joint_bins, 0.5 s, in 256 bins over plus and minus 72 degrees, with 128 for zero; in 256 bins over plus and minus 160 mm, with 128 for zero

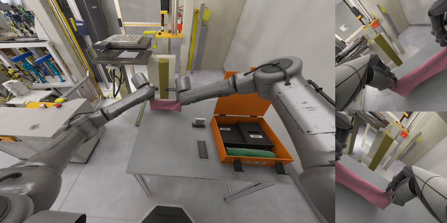R joints 91 34 -106 90 47 -57 103, 770 -34 953, 8 0 -100, 99 -7 8, 0, tips 18 44 132, 24 58 135, 6 56 135, -11 52 132. L joints 52 34 -46 90 30 -74 50, 782 158 951, 7 0 -100, -100 7 -7, 0, tips 17 -42 136, 25 -55 136, 6 -53 136, -11 -51 132. Torso joints 748. Base. Camera 140 5 1449, 71 4 -70, 6 -100 0

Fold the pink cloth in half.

117 127 121 153 87 102 162 0 128 128 128 128 128 128 128 128 128 128 128 128 100 136 126 157 93 138 144 0 128 127 128 128 128 128 128 128 128 128 128 128 127 128 128 128
